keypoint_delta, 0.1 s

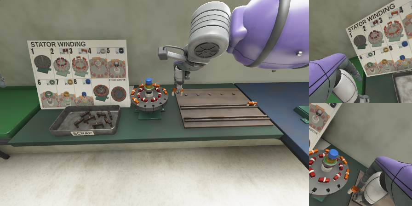R 83 238 355, 0 100 3, 0 -3 100, 0, tips 15 36 124, 17 58 125, 7 45 63, -10 43 55. L -434 182 274, 0 100 0, 46 0 -89, 21, tips 15 -22 124, 15 -71 125, 6 -43 74, -10 -40 66. Base. Head -3 41. Camera 386, 0 66 75, 100 0 0

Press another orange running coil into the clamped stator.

R437500488500500495500500504t503517494i502484494m500500500r500500500 L500500500498500504502500496t500500500i500500500m500500499r500500500 B500500500
